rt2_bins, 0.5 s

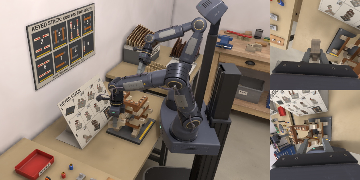R 317 -214 314, 24 52 -82, -34 -75 -57, 50. L 437 210 234, 0 0 -100, -13 -99 0, 29. Base. Camera 370 1317 1105, -2 -86 -52, -100 -2 6

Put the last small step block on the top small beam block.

0 128 128 128 128 128 128 139 111 82 188 128 129 79 255 128 128 128
